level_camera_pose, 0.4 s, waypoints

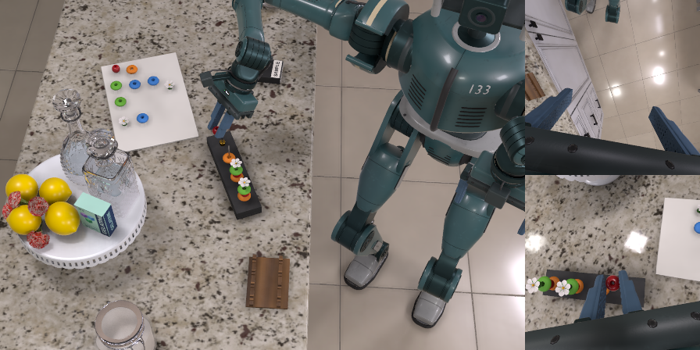R -99 1397 1083, -40 87 -29, -59 0 81, 19. L 410 1173 726, 0 100 0, 84 0 -54, 110. Base. Camera 1526, 0 83 56, 100 0 0
R475849521460587471441500581019 L602793432500600500584500446110 B500500500

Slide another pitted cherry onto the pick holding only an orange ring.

R482852515462587468435500576011
